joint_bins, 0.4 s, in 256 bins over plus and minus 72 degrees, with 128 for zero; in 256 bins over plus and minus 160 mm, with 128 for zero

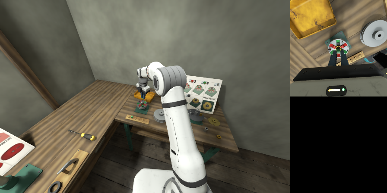R joints -20 37 79 0 64 61, 641 213 137, 0 0 -100, -65 -76 0, 12. Torso joints 380. Base. Camera 9 156 662, 77 5 -63, 7 -100 0

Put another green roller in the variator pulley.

128 132 130 128 122 131 0 128 128 128 128
